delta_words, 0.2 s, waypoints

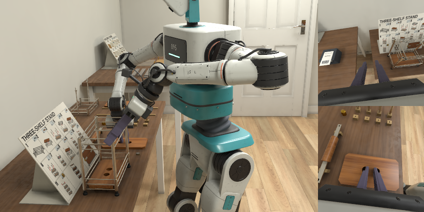R -200 706 1633, 5 89 45, 99 0 -11, 18. L -166 425 1008, -64 77 6, 10 0 100, 32. Base. Camera 729, -1 31 95, 100 4 0

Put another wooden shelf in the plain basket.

R left 1 up 67 ccw 6 close 7 L right 0 cw 1 B500500500
